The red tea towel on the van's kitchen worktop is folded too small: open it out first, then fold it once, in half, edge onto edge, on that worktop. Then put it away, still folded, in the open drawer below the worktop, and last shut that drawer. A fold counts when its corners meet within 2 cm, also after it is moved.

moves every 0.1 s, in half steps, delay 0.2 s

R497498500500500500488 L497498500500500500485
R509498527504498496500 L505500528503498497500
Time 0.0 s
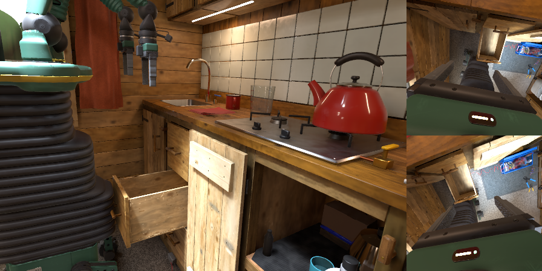C515 R444516500500600500543500410110e389397476 L406507561500600500543500410110e342395555

R524498570507496490481 L513502573505498493477
R533498600510496488500 L518506605505496490500
R534500610513496485488 L522506616505494490483
R534500610513496485500 L519506615507494490500
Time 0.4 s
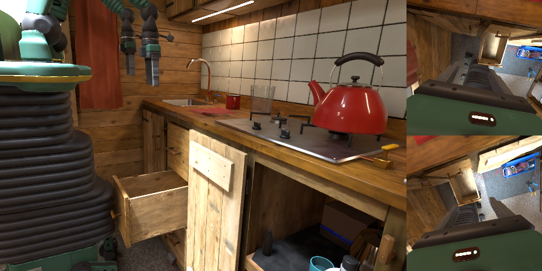C515 R449516512505600505545502411086e392399479 L409508574504600502545500410079e343395558

R534498608513496485488 L520504613509496489484
R535496606515496484500 L520502610507496490500
R535496606515494484489 L520502610507496490483
R535496606513494485500 L521504611509496489500
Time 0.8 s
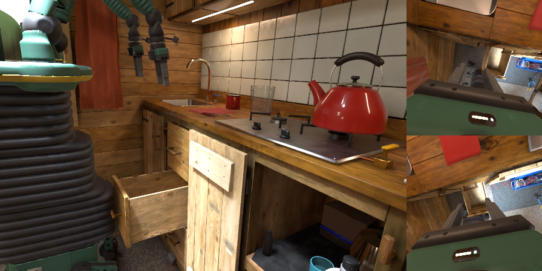C515 R457516535515598514548505412062e396403487 L413509599510599507548501412049e349398564

R535498606515496486500 L520504610509494489500
R527498579512498489500 L515502581
R511496533507498493500 L506500536504498496500
hold
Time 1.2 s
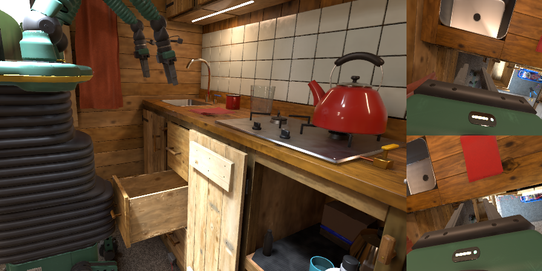C515 R464516558523594523551508415051e400408496 L418511622516598512551502414034e354402572

R499496493501500499500
hold
R500498497 L501498499
hold
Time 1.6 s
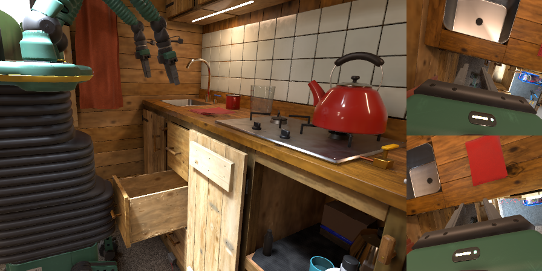C515 R464516557524594524552508415051e400408496 L418511621517598513551503414034e354401572

hold
R499496496
hold
hold
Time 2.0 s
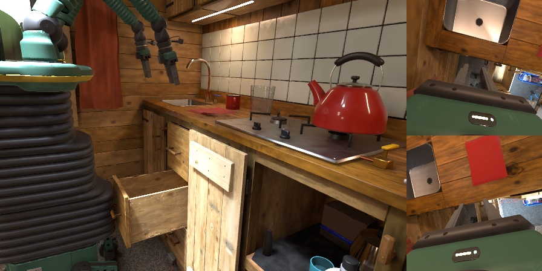C515 R464516557524594524552508415051e400408496 L418511622517598513551503414034e354402572

hold
hold
B500495500
B500482500
B500467500
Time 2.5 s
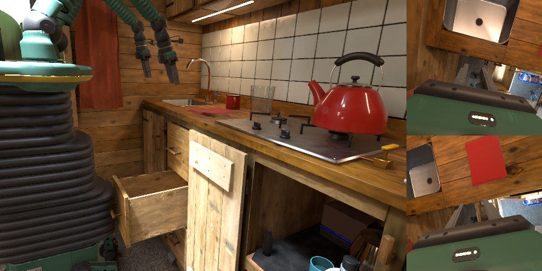C515 R464515557524594524552508415051e400408495 L418511621517598513551502414034e354402572

B501456500
B501453500
B500459500
B500472500
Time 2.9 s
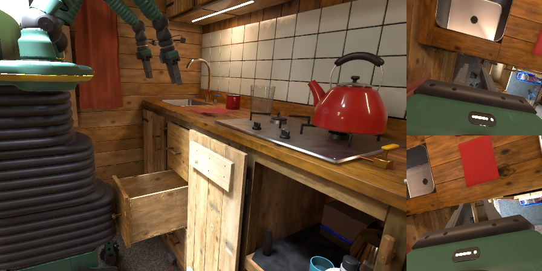C515 R471515544525594523552508415051e409408478 L424511608517598512551502414034e362401555

B500489500
hold
hold
hold
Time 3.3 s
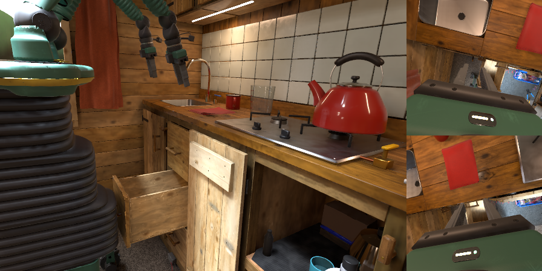C515 R477516530524594525552510415051e411408473 L431510595516598514551504414034e365402550

hold
hold
hold
hold
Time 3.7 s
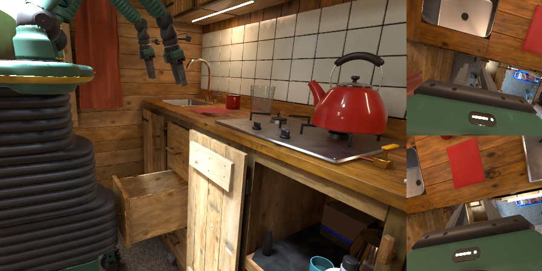C515 R475516536524594523552508415051e411408473 L428511600517598512551502414034e365402550

hold
hold
hold
R518526535495502494500 L504510516 B500500500
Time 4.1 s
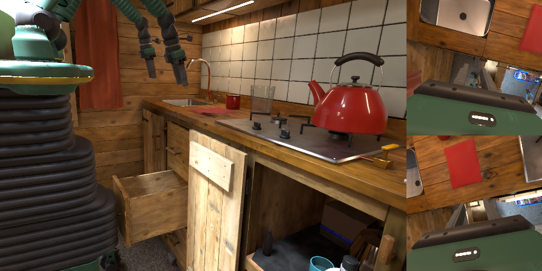C515 R476515534524594524552509415051e411408473 L429511598517598513551503414034e365402549

R538552568489502491500 L512518527
R542562581490500493500 L513520526
R539558578495500494493 L509512519
R530550568 L501502507
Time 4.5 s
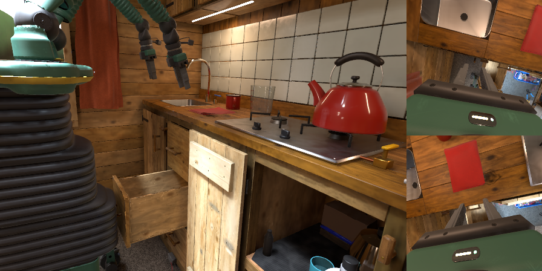C515 R481522543528594519551502414051e415419485 L431513602517598513551503414034e368404553

R523544560500500497489
R519540556
R518540552501500499495
R515538546
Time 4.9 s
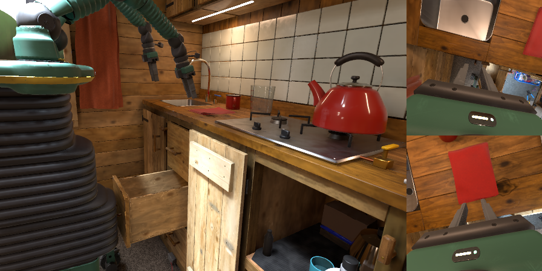C515 R487534558529594516551499414039e420436496 L431515604517598513551502414034e369405553

R513532540e519568515
R505518523
hold
R499496499
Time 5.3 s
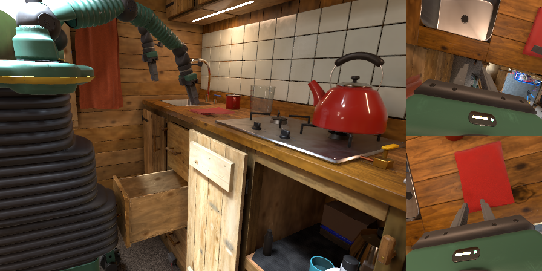C515 R490542567529594516551499414034e424449500 L432515604517598513551503414034e369405553

hold
hold
hold
hold
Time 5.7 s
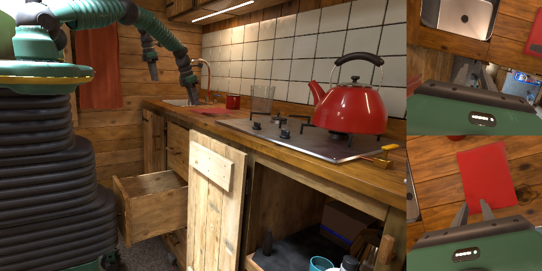C515 R490542568530594517551499414034e424449500 L431515604517598513551503414034e369405553

L499496496
R497496494
L497496494
hold
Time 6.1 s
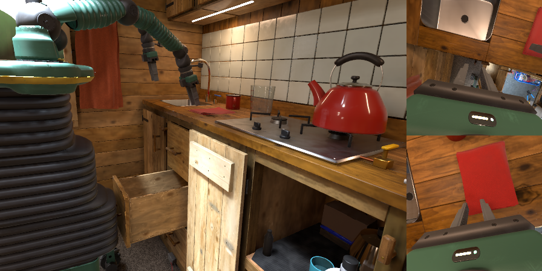C515 R490542568530594517551499414034e424448500 L431514604517598513551503414034e369404553

hold
L500498497
R499504499501500499500
R503516500503500497500
R507526499503500494500
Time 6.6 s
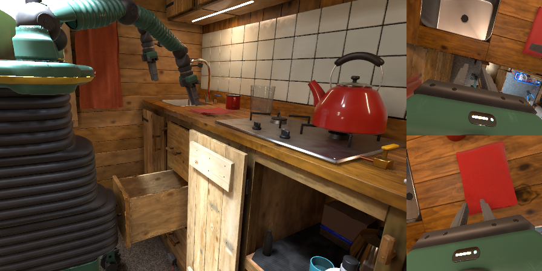C515 R491542568530594517551499414034e424448500 L431514603517598513551503414034e369404553

R508528500505500493500
R506522500
R504508499503500497500
hold
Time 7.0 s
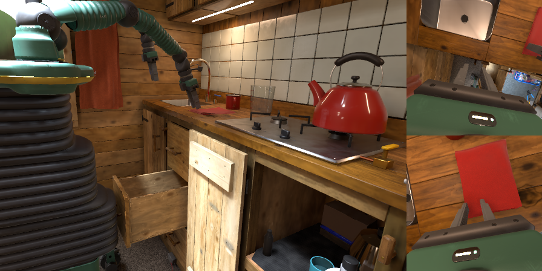C515 R492548568533592519551500414034e424451501 L431514603517598513551503414034e369404553

hold
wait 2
R499502496
R499506496
hold
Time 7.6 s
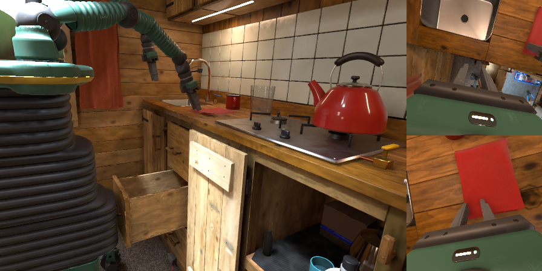C515 R492548568533592520551500414034e424451500 L431514603517598513551502414034e369404553

hold
hold
R499500496
R499496496
R500498497
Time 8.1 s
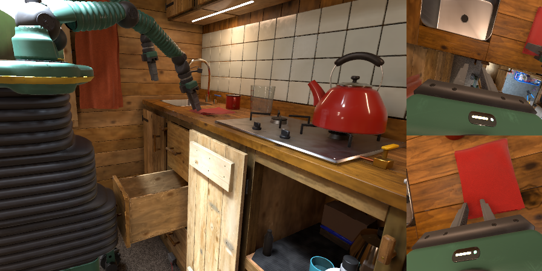C515 R492548568534592520551500414034e424451500 L431514603517598513551502414034e369404553

R500500497
hold
R499500496500500500491
hold
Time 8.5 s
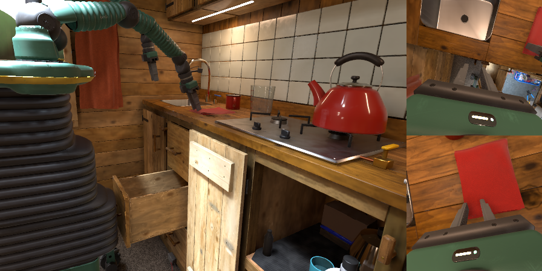C515 R492548568533592520551500414034e424451500 L431514603517598513551502414034e369404553

R500500497
hold
R500500497500500500492
hold
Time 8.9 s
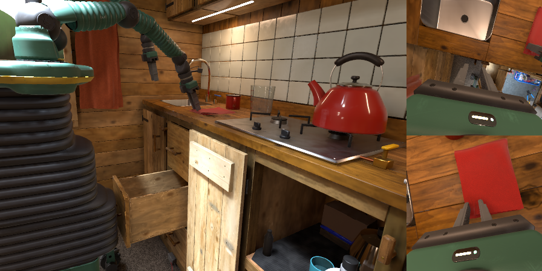C515 R492548568533592520551500414026e424451500 L431514603517598513551502414034e369404553

R501500499500502500491
R503500500
R503500500500500500495
R503500497
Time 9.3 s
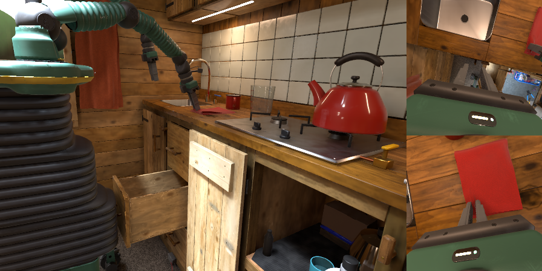C515 R493548569533592520551500414008e424452501 L431514603517598513551502414034e369404553

R501500499
R501500499
R501498499
R501498499
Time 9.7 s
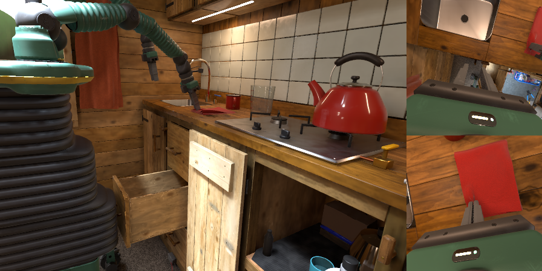C515 R493548569533592520551500414002e424453501 L431514603517598513551503414034e369404553

R501496499
R503486497
R505472493500500500500
R505456487499500501500
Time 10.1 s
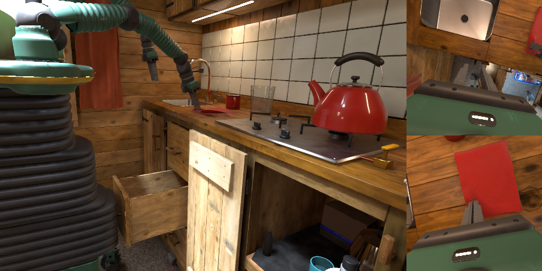C515 R494547569533592520551500414002e425453500 L431514603517598513551502414034e369404553

R503448486
R502462490499500501500
hold
hold
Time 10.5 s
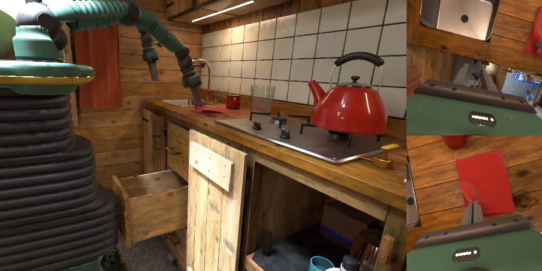C515 R495539567533593519551500414002e425448499 L431514603517598513551502414034e369404553

hold
hold
R499496496
R503492492
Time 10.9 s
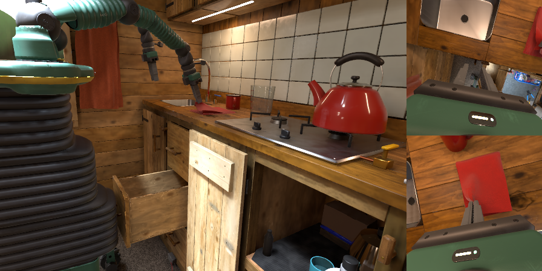C515 R495539567532593519551500414002e425448499 L431514603517598513551502414034e369404553

R529466479501500499500
R557444461503500497500
R577460451505500493500
R588494448506500489500
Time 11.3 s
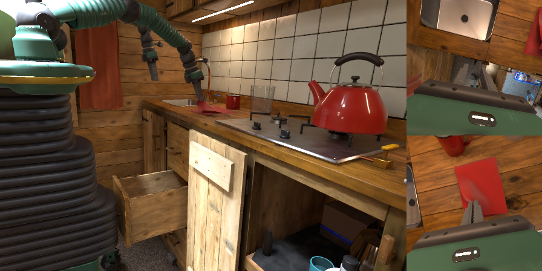C515 R504531562534592520551500414002e427446495 L431514604517598513551502414034e369404553

R588530451509500486500
R579548459509500483515
R552536474508500488500
R523514487505500493528
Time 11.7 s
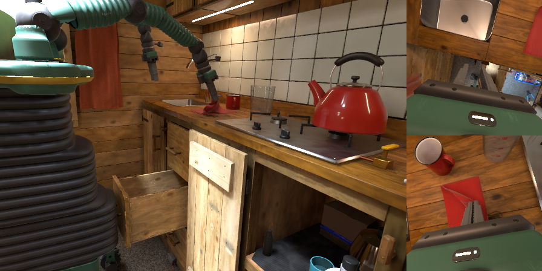C515 R520537554541588524551500414006e435450490 L432514603517598513551503414034e369404553

R507500493503500494500
R496494498500500497500
R466472507495500507500
R436454519492500515500
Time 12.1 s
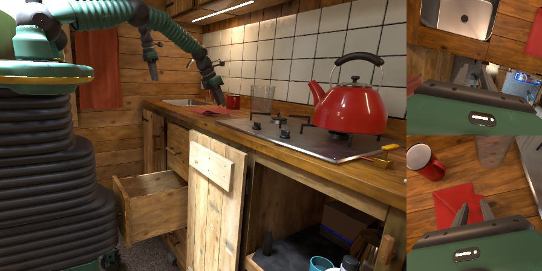C515 R523539552544586526551500414034e436451489 L431514603517598513551503414034e369404553

R418458526491500517500
R412476532489500515500
R415502535492500512500
R422524537495500510500
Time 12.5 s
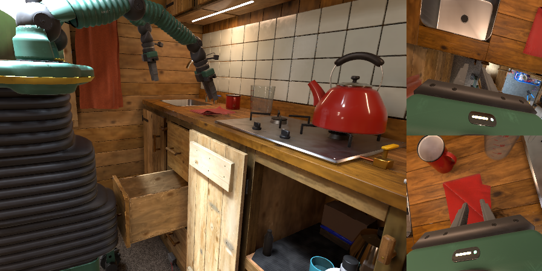C515 R506532559534592520551500414034e430445492 L431514603517598513551503414034e369404553

R429548538495500507500
R436560537497500506500
R458540522
R484512506
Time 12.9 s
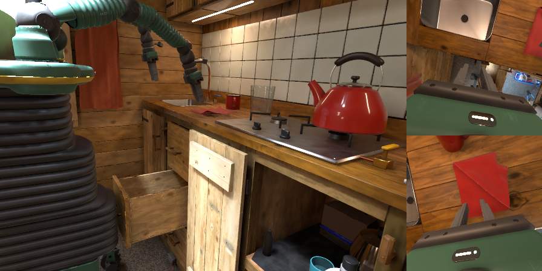C515 R492542567529594517551500414034e425449499 L431514604517598513551502414034e369404553

hold
hold
R502512496503500497500
R506524497503500494500
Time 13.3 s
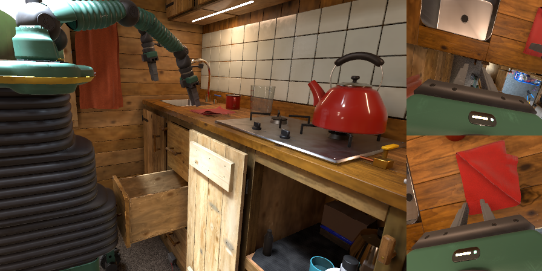C515 R491543568529594517551500414034e424450500 L431514603517598513551503414034e369404553

R504524499
R504516499502500496500
R503508497
R499504496
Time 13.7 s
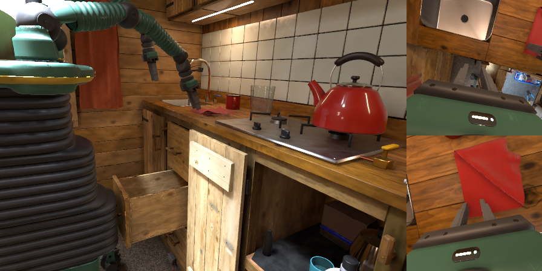C515 R492548568532593519551500414034e424452500 L431514603517598513551502414034e369404553

hold
hold
hold
R500500497500500500492
hold
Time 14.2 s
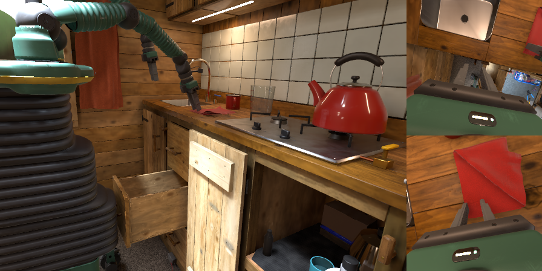C515 R492548568533593519551500414034e424452501 L431514603517598513551502414034e369404553

hold
hold
R500498497500500500490
hold
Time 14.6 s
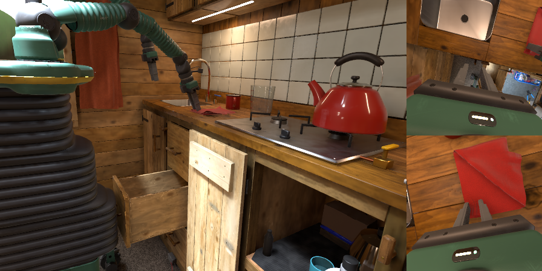C515 R493548568533593519551500414026e424452501 L431514603517598513551502414034e369404553

R501500499500500500494
R503498500
R504498499500500500495
R504498499500500500495
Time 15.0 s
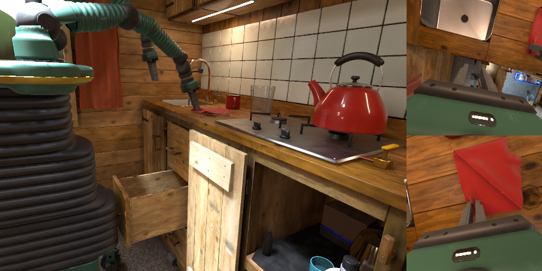C515 R493548568532593519551500414005e424453501 L431514603517598513551502414034e369404553

hold
R501498499
hold
R501498499
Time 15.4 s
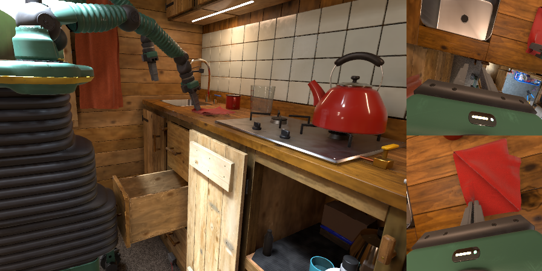C515 R494548569532593519551500414004e425454501 L431514603517598513551503414034e369404553

R501490499
R503480494
R505464490500500503500
R505448487
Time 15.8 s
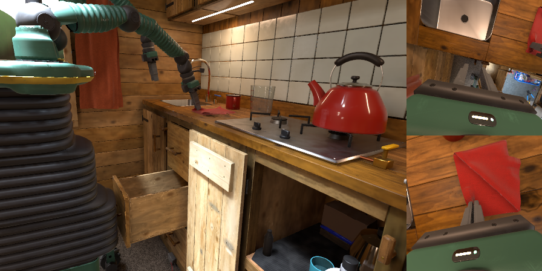C515 R495546568532593519551500414004e425453500 L431514603517598513551502414034e369404553

R505452487
R500474489
hold
hold
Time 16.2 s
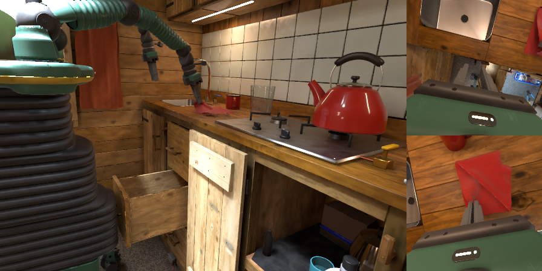C515 R495539567531593518551500414004e425448498 L431514603517598513551503414034e369404553

hold
R499498499
hold
hold
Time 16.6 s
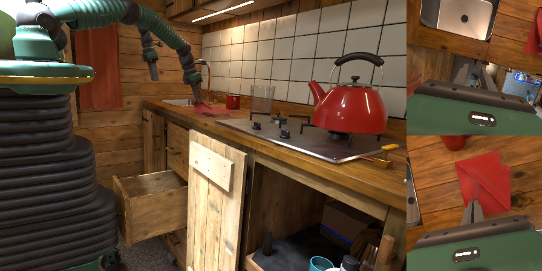C515 R496539567531593518551500414004e425449498 L431514603517598513551502414034e369404553

R532472506508500488500
R569456513515500475500
R589492511520500468500
R587538506520500468514
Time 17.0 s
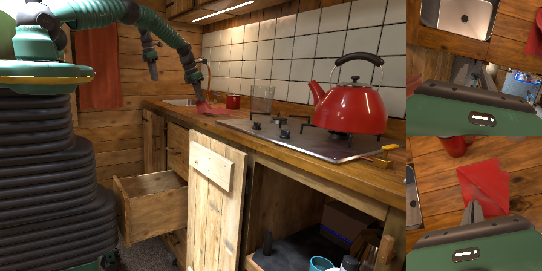C515 R503534569539589523551500414004e426448498 L431514603517598513551502414034e369404553

R561540501512500478500
R528516498506500489526
R509500498503500494500
R503496494 L500498494
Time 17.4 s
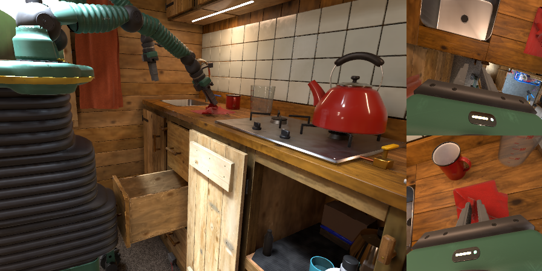C515 R516540570552580531551500414031e428455498 L432515603517598513551503414034e369404553

R503488492 L518506484
R509478489 L544516468500500497500
R512468483 L573530449499500493500
R512464478500500503500 L593538436498500491500
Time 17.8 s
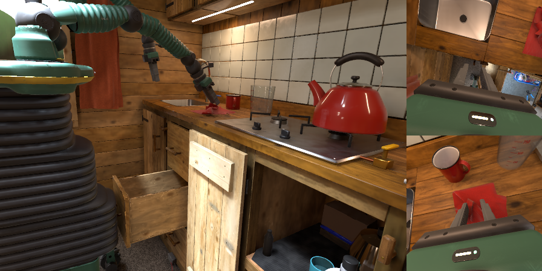C515 R518537569553579531551500414035e428454498 L438517599518598513551502414034e372406553

R511470476 L596540433499500493500
R511482474497500503500 L590538438500500492500
R511500471497500503500 L579534447499502490500
R511516465497500506500 L570530452499502490500
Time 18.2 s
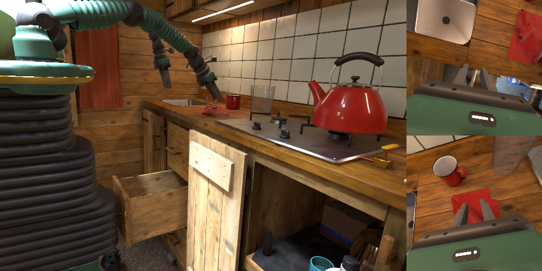C515 R521533564552580530551500414035e430450494 L458526586523597512551498414034e383413551

R512534459497500508500 L564528457499500490500
R512542459495500510500 L558526463500500492500
R510528472 L535514476
R502510487
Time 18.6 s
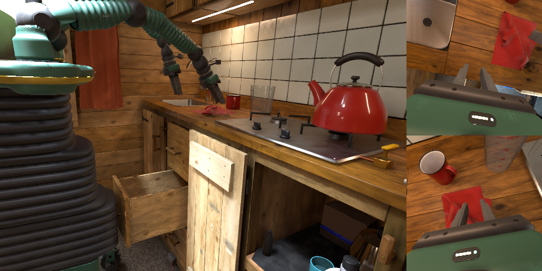C515 R523539557547583528551500414035e435453491 L470532579528595511551495414034e392420548

L499496499
hold
hold
hold
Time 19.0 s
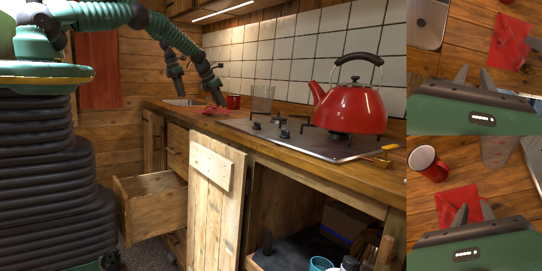C515 R524541556547584528551500414035e435454490 L471533578529595511550495414034e393421548

L499498501
R497498500
hold
hold
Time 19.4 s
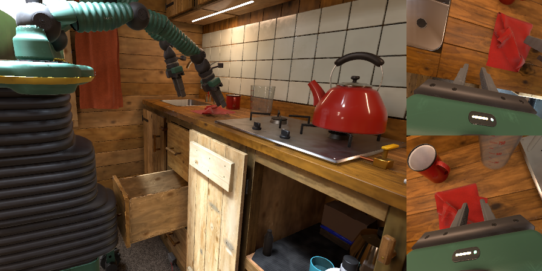C515 R524541556547584528551500414035e435454490 L471533578529595511550495414034e393421548

hold
R504514499503500494500
R508528500506500489500
R506528500506500489500
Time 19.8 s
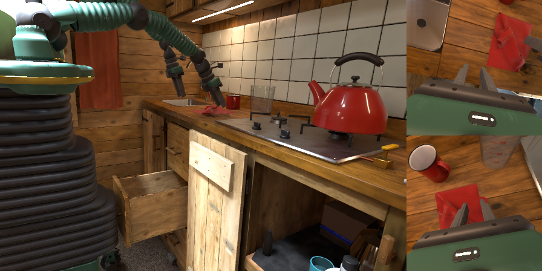C515 R524543556549582529551500414035e435454491 L471533578529595511550495414034e392421548

R503518500506500492500
R501510499
R499504499
hold
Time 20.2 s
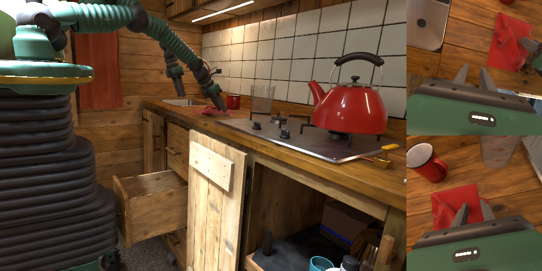C515 R525547557553579531551500414035e435456492 L471533578529595511550495414034e392421548

hold
R499498499500500500490
hold
hold
hold
